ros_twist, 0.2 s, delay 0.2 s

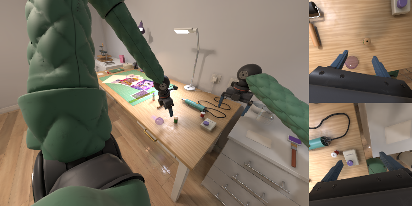R 772 134 155, 0 0 -100, 0 -100 0, 110. L 538 405 102, 24 -12 -96, -39 -92 2, 72. Camera 121 69 523, 55 62 -56, 75 -66 -1

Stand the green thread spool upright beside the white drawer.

right_twist: {linear: {x: 0.006, y: -0.006, z: -0.005}, angular: {x: 0.00, y: 0.00, z: 0.00}}
right_gripper: {position: 0.110}
left_twist: {linear: {x: 0.074, y: -0.078, z: -0.052}, angular: {x: 0.17, y: 0.45, z: 0.24}}
left_gripper: {position: 0.060}
